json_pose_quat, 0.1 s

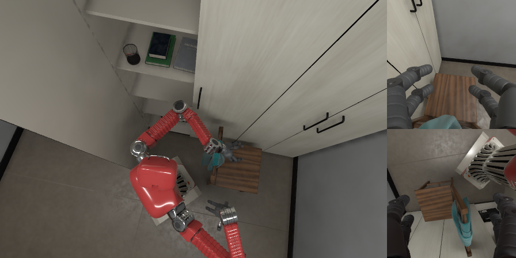R 260 -307 1126, 3 3 -100, -61 79 0, 126, tips 18 -74 147, 18 74 147, -18 74 147, -18 -74 147. L 559 -112 1080, 66 -50 -57, -62 -79 -3, 60, tips 18 38 147, 18 -38 146, -18 -37 146, -18 38 147. Camera 152 -114 2365, 19 22 -96, 83 -55 4
{"right": {"position": [0.260, -0.307, 1.126], "rotation": [0.021, -0.323, 0.946, 0.007], "gripper": 0.126, "thumb": [0.018, -0.074, 0.147], "index": [0.018, 0.074, 0.147], "middle": [-0.018, 0.074, 0.147], "ring": [-0.018, -0.074, 0.147]}, "left": {"position": [0.559, -0.112, 1.080], "rotation": [0.140, 0.835, -0.295, 0.443], "gripper": 0.060, "thumb": [0.018, 0.038, 0.147], "index": [0.018, -0.038, 0.146], "middle": [-0.018, -0.037, 0.146], "ring": [-0.018, 0.038, 0.147]}}

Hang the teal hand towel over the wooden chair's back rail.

{"left": {"position": [0.555, -0.110, 1.092], "rotation": [0.144, 0.833, -0.293, 0.447], "thumb": [0.018, 0.037, 0.147], "middle": [-0.018, -0.038, 0.146], "ring": [-0.018, 0.037, 0.147]}}
